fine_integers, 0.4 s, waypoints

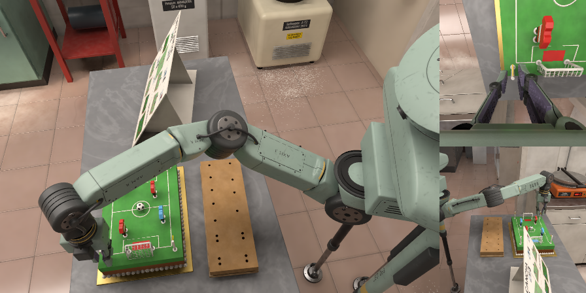R 800 250 107, 0 0 -100, -95 -30 0, 20. Base. Camera 461 481 907, 12 -60 -79, -98 -20 0
79987,25032,10683,-25361,18522,-35,2023,0,0,0

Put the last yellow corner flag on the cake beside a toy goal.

79990,25009,12461,-25363,18518,-26,5001,-4,-3,1
